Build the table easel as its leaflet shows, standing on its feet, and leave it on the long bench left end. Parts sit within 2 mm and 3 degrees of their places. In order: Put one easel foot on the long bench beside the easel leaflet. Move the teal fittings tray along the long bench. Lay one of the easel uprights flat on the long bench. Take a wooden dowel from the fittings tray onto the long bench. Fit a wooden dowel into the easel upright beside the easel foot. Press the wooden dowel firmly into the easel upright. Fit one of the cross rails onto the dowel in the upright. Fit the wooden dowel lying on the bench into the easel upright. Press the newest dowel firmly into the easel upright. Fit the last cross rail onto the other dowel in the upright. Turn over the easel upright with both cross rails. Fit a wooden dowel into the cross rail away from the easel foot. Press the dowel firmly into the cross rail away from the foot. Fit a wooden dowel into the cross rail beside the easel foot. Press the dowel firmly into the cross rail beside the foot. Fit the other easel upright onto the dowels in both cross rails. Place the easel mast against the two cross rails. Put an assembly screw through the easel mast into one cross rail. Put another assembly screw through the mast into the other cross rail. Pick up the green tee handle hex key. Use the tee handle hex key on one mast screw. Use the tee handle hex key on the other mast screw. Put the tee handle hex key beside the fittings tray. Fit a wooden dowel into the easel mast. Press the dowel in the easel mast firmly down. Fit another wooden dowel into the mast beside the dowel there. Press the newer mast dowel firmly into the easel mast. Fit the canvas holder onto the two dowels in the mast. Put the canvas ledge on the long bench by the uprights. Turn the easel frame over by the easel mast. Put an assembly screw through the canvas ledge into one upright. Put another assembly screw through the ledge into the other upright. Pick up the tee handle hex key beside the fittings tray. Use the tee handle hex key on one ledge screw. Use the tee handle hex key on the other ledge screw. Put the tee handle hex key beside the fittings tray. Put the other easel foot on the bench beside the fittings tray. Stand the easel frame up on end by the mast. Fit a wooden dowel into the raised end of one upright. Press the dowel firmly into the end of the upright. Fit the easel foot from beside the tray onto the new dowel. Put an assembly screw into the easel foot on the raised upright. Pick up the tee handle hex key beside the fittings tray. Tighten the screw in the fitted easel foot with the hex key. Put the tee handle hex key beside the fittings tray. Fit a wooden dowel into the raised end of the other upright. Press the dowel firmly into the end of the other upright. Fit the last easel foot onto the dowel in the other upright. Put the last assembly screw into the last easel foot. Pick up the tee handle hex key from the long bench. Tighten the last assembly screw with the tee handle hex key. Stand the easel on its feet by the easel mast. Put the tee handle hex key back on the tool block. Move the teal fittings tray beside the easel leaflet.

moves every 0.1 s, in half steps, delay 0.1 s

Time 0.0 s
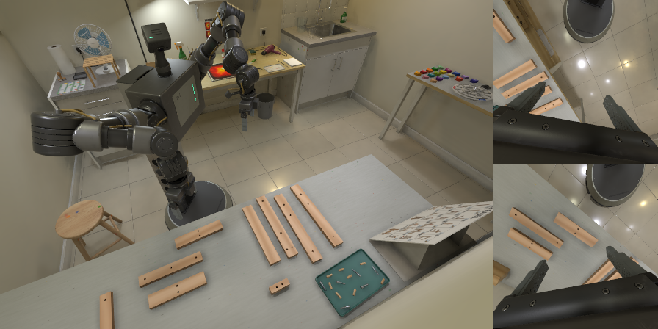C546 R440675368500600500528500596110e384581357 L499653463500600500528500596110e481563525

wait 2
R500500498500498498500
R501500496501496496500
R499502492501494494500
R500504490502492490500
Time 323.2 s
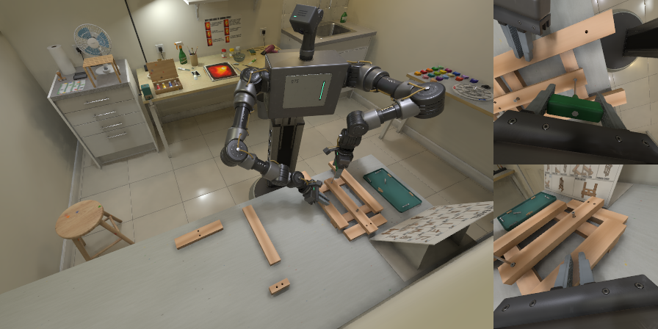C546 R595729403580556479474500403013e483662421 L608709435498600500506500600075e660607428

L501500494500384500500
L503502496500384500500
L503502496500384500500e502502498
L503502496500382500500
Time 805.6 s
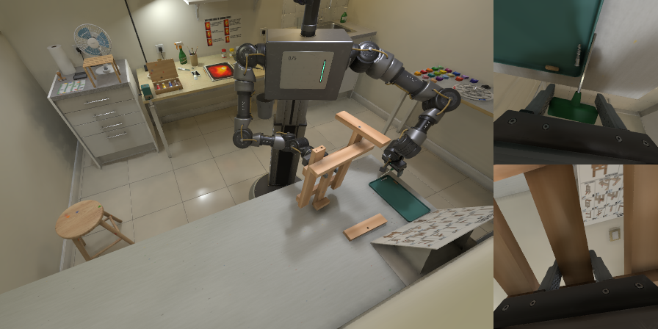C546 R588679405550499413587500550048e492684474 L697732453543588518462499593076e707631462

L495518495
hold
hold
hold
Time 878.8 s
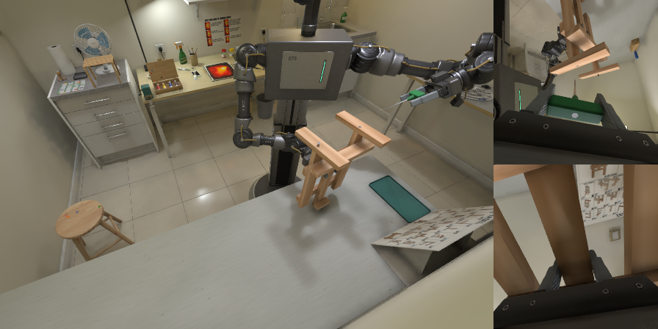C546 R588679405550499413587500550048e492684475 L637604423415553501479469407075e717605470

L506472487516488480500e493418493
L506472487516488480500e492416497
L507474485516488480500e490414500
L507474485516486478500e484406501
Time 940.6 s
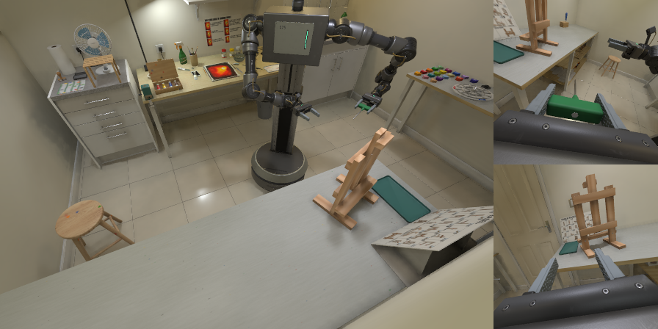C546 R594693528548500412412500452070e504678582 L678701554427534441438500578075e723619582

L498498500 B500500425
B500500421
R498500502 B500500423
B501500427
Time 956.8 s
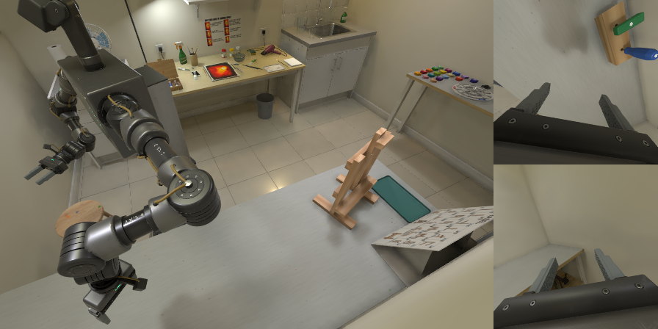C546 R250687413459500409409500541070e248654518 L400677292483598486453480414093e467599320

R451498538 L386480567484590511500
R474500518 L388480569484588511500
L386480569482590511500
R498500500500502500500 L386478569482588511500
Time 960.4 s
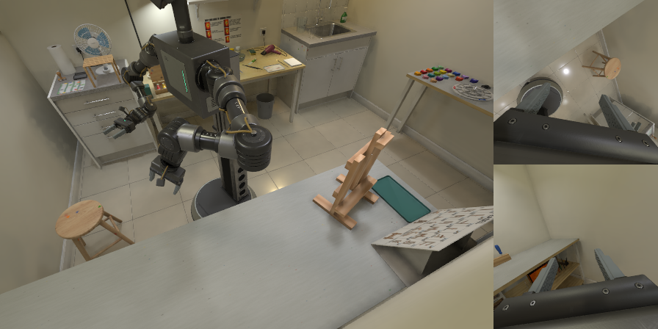C546 R312687490450500413413500550070e323651593 L418668387458590504415459533093e505601365

B425500495
B426500496
B426501494
B425501493
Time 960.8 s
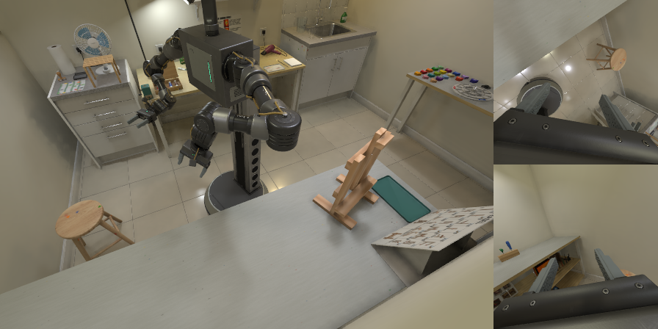C546 R337686514449500414414500551070e350651616 L441668408458590505416459535093e528601385

B426501495
B427500496
B429500496
B430500494
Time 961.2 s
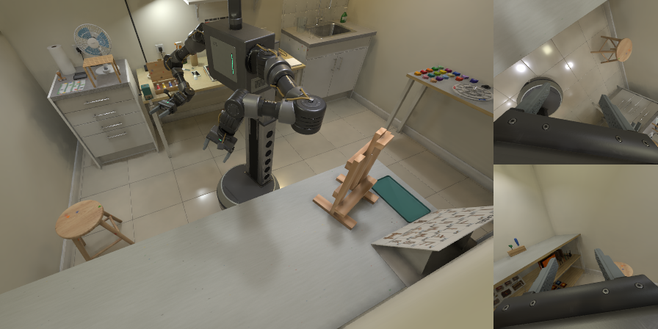C546 R365686539447500415415500553070e383651643 L468668431458590506417459537093e556601409

B431501493
B434501494
B435500496
B437500497
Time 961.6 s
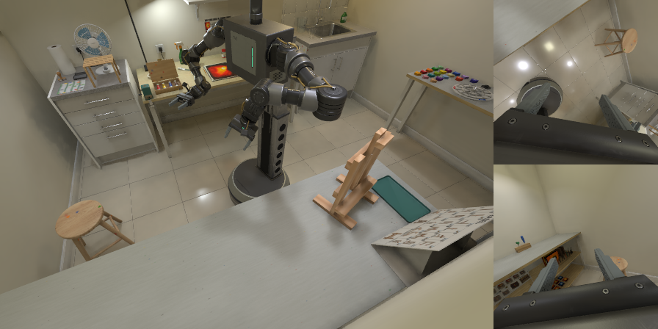C546 R388687560445500416416500555070e408651663 L489668450458590507417459538093e577601426

B440500495
B444500495
B447500496
B451500496
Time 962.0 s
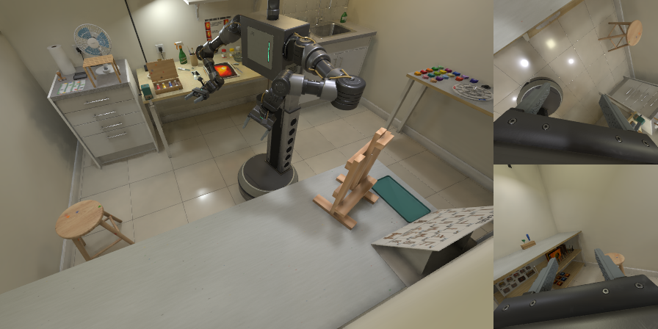C546 R407686575444500417417500556070e425651676 L506668464458590507418459539093e591601437

B454500496
B457500496
B461500496
B466500497
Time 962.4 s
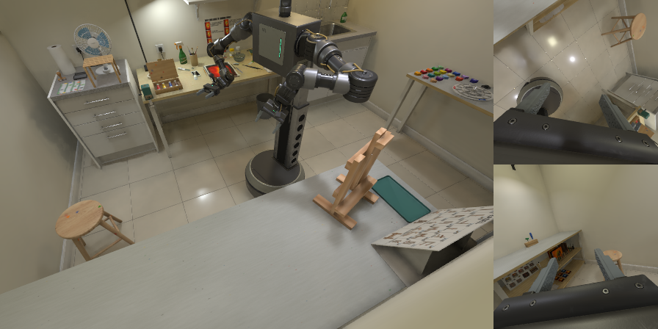C546 R424687589444500417417500556070e443651690 L521668477458590508418459540093e606601449

B470500498
B474500498
B479500498
B483500498
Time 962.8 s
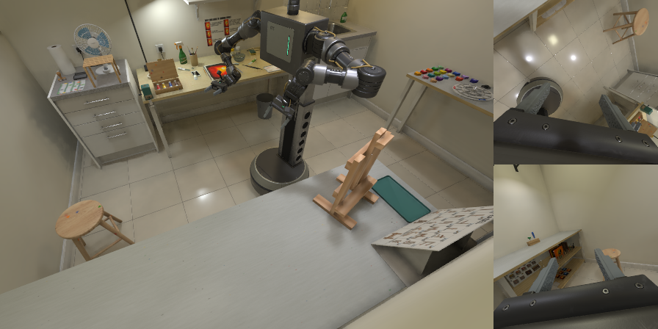C546 R436686598443500418418500557070e456651700 L532668486458590508419459541093e618601457

B488500499
B492500500
hold
B500500504
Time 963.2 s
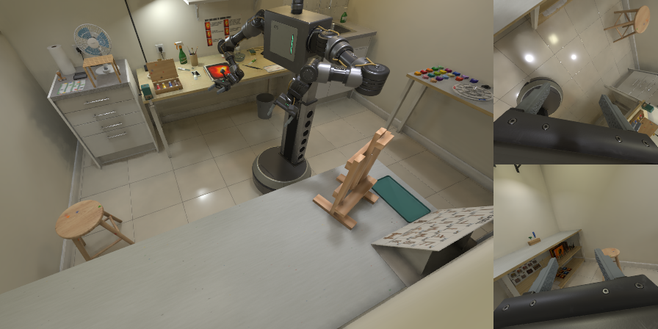C546 R439686601443500418418500557070e459651702 L536668489458590508419459541093e620601459

B501500512
B500500521
R502498498 B500500530
B500500537
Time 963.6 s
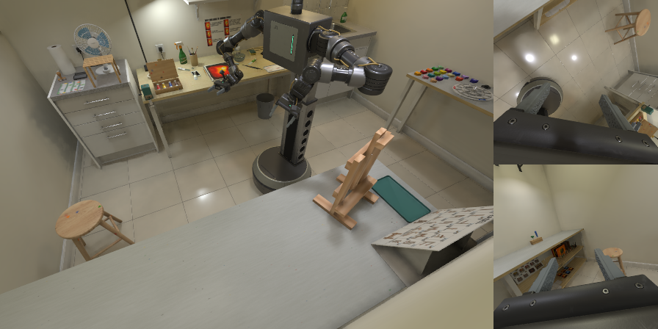C546 R440687595446500416416500554070e455651695 L541668487458591506417459537093e629601462

L504500499 B500500545
R500500498 B500500553
B500500559
B500500563
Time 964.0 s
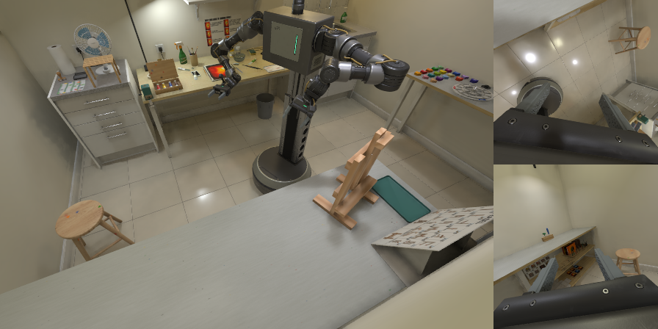C546 R444687575459500409409500541070e444651675 L561668483457590500412459525093e653601472

B500500569
R500500500 B500500574
R500500498 L502500500 B500500577
R502500498500498500500 B500500579
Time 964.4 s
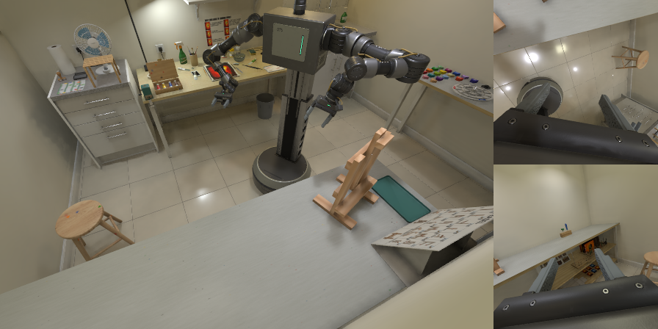C546 R456687548480500402402500520070e434651644 L590668482458590491409459505093e683601492

B500500580
B500500581
B500500581
B500500581
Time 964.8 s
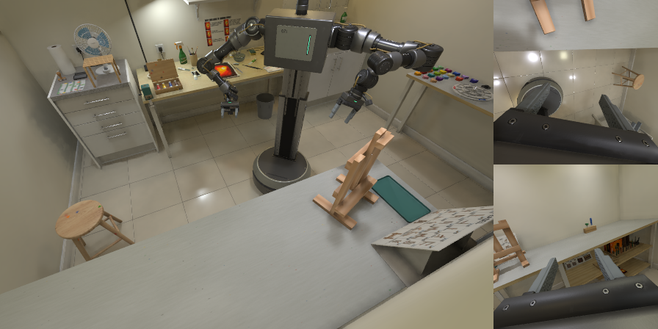C546 R474687523502500400400500498070e431651617 L618668488461590482410459486093e704601514

B500500579
B500500575
B500500571
B500500567
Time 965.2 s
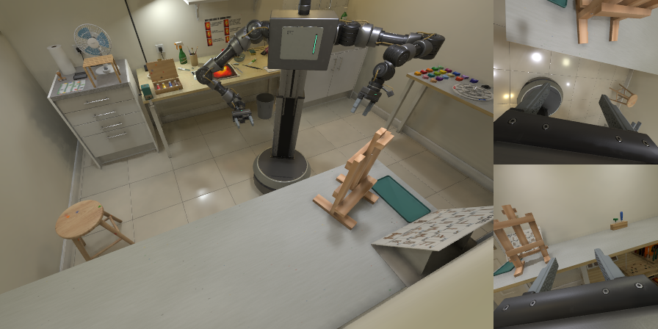C546 R499687501526500403403500474070e435651582 L647668501467590473416459465093e724601547

R498500502 B500500561
B500500554
B500500548
R498500500 B500500542
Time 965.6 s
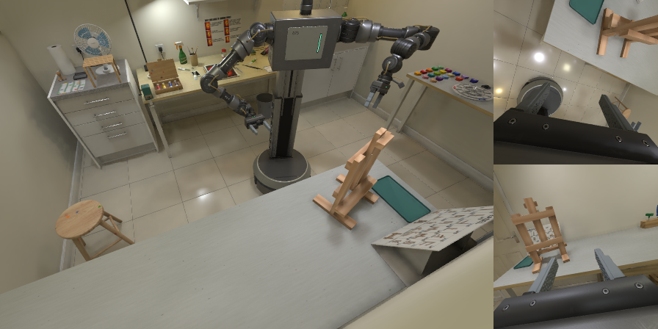C546 R524687487545500411411500455070e446651551 L669668518473590467425459448093e736601581

L498500500 B500500534
B500500525
R498500502500502500500 B500500516
R496500501 L496498497 B500500507
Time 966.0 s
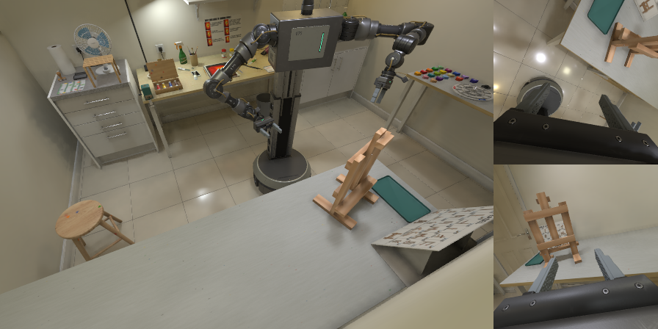C546 R536686483553500415415500447070e451650542 L678668527476590465430459442093e738601593

B505500501
B514500499
B526500500
B539500500
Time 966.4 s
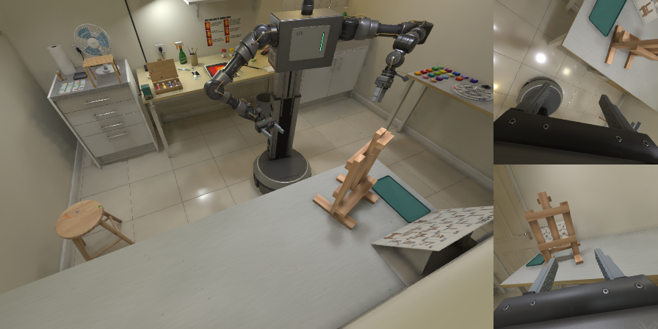C546 R537686481553500415415500447070e452651538 L679668526476590464431458441093e739601592

B548500499
B556500499
B560500500
B564500500
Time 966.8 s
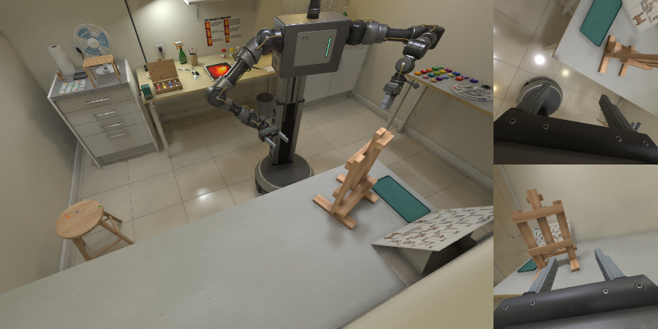C546 R542687457553500415415500447070e458651511 L684668502476590464431459441093e744601565

B562500500
B558500500
B553500500
B544500500
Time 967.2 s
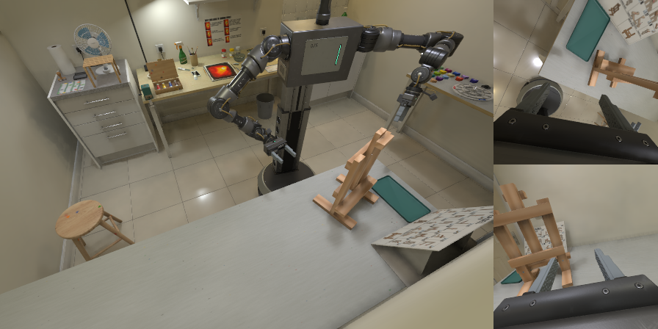C546 R547687434553500415415500447070e462651492 L689668479476591465431459441093e748601546

B534500500
B521500500
hold
hold
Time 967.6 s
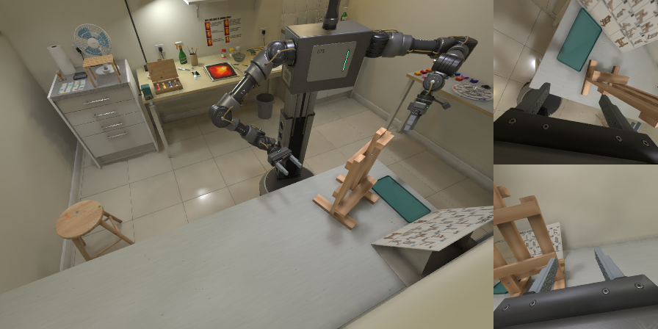C546 R551687418553500415415500447070e465651477 L692668463476591465431459441093e752601531

hold
hold
hold
hold
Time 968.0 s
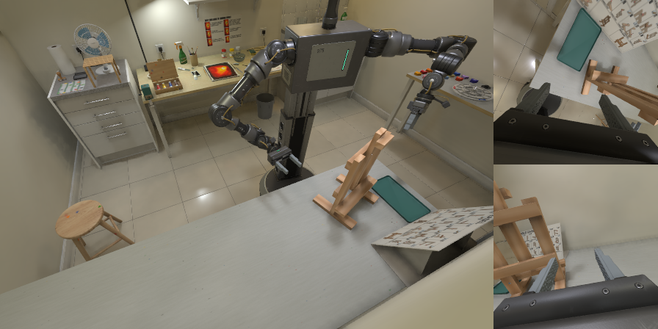C546 R550686419553500415415500447070e465651477 L692668465476590464431459441093e752601531

hold
hold
hold
hold
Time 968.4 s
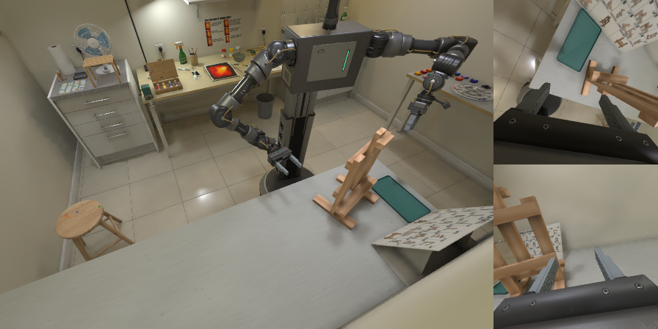C546 R550686419553500415415500447070e465651477 L692668464476590464431459441093e752601531

hold
L493498495496508499477
L481492491490520500500
L465482482478536500500
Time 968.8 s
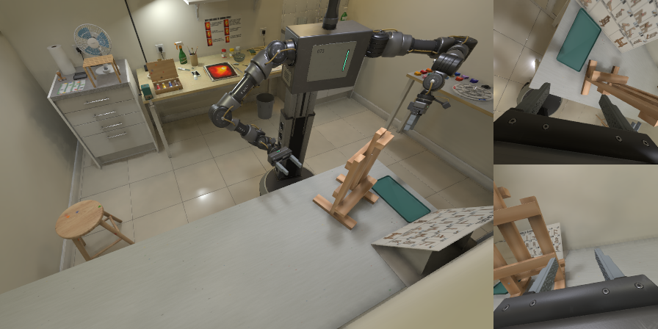C546 R550687419553500415415500447070e465651477 L691668464475590464429458444083e752601531

L450476473468550498500
L441472469460560497500
L437470468454564496500
L435470468450562495500
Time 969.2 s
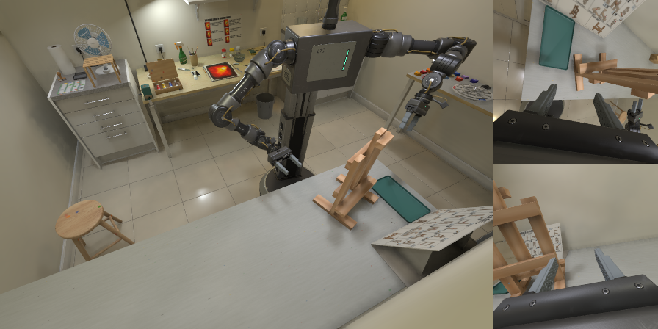C546 R550687419553500415415500447070e465651477 L681663458463581456415451482070e752604531

L436472470446558492500
L436470470445556492500
L437470468443554490500
L437470466439550489500e494522487
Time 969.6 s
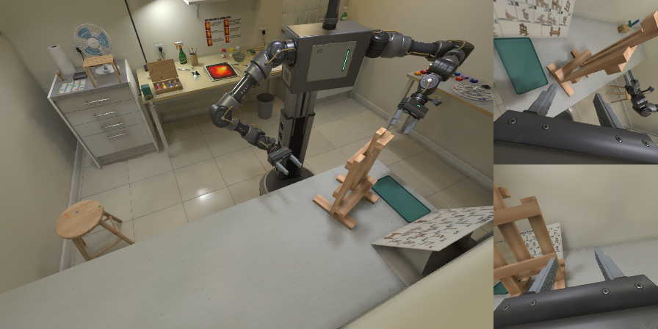C546 R550686419553500415415500447070e465651477 L670658453449568448414457528070e751607531

L437470466437546489500
L441472467443538490500
L445480468451530491500
L447494464465520494500
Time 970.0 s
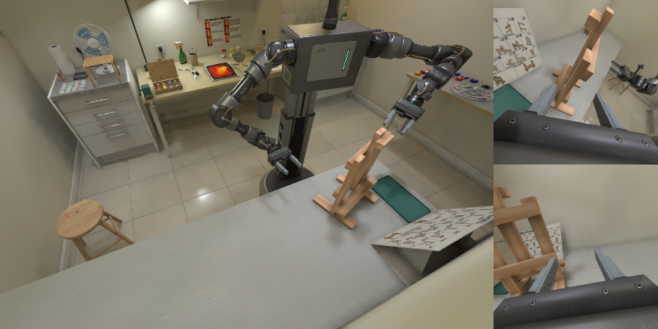C546 R550687419553500415415500447070e465651477 L656652445435549442429487569070e749614525

L450508461476512496500
L461514467488506498500
L474514477
L488508490
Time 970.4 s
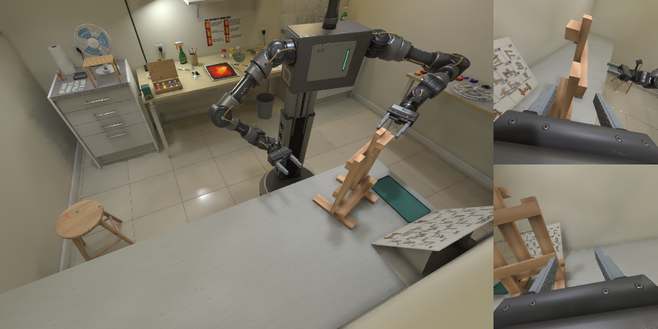C546 R550687419553500415415500447070e465651477 L648653439431542441434499575070e746619518

hold
hold
hold
hold
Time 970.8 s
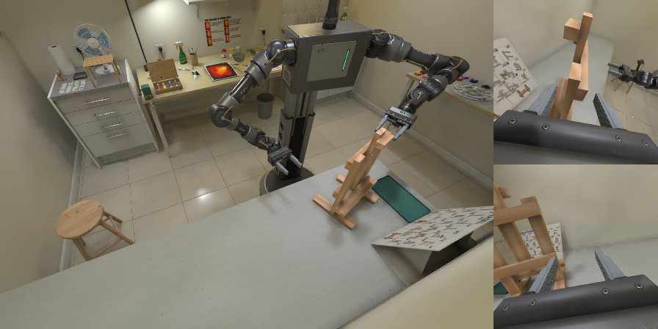C546 R550686419553500415415500447070e465651477 L647654438431542441434499575070e745620516

hold
L494504497
L487508492
L476514486
L469518480498500498500
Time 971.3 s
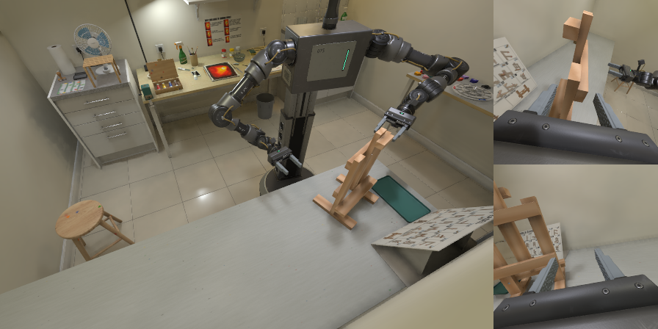C546 R550686419553500415415500447070e465651477 L645655436431542441434499575070e744621515

L468518476
L470516476
L475514479e481508468
L478514484
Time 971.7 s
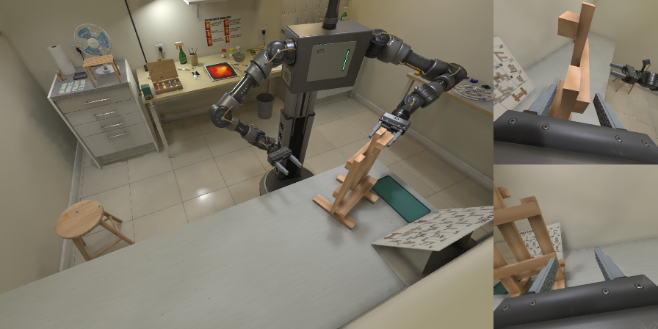C546 R550687419553500415415500447070e465651477 L639658432432542440434500575070e740625508

L486508487
L491506492
hold
L498500500
